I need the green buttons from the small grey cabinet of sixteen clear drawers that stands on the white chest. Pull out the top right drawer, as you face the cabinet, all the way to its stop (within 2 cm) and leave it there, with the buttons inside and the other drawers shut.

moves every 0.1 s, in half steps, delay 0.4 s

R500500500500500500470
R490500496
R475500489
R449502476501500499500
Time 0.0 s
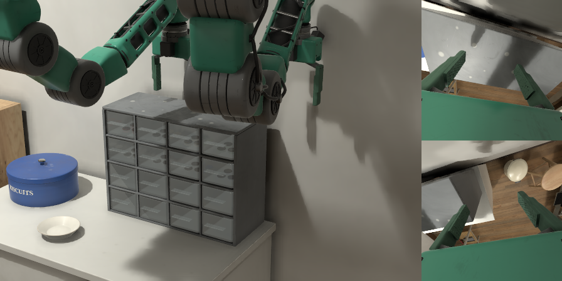C520 R550623644500600500586500449104e521595562 L479631689500600500586500449104e429604617

R421506462504500498500e463512443
R401510455504500498500e458510430 Le499500499
R394514454504500498500e461516430
R393522461504500498500e467526438
R393530464504500498500e473530443
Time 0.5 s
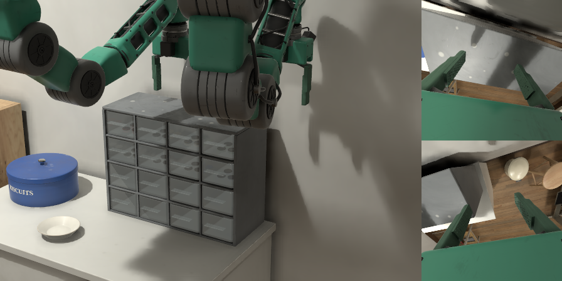C520 R543623641501600501586499449086e518596558 L479631689500600500586500449104e429604617

R396544472504500498500
R403558480504500498500
R420566496504500498500
R441570506504500498500
R464560513
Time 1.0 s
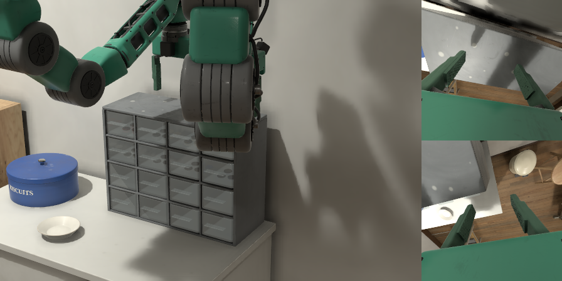C520 R516629631504600506586500449074e509602542 L479631689500600500586500449104e429604617

R481542512
R492520509501500501500
R497508503
hold
hold
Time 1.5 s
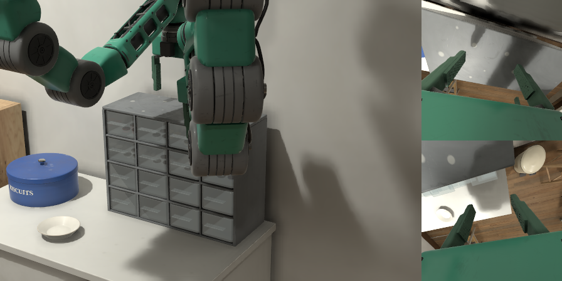C520 R499645631506600508586499449074e506611536 L479631688500600500586500449104e429604617

R501502501
R508510509
R514518520
R519522527
R519522530
R516520525
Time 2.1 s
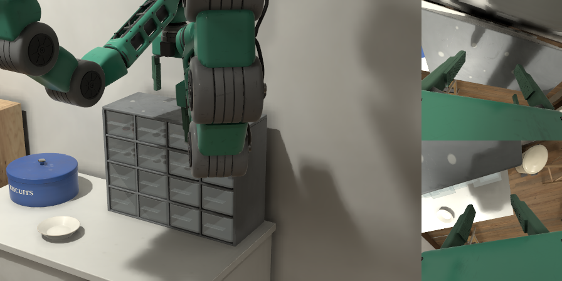C520 R499647632505599509586500449074e506612536 L479631688500600500586500449104e429604617

R511514521501500499476
R506510514
R505506510
hold
hold
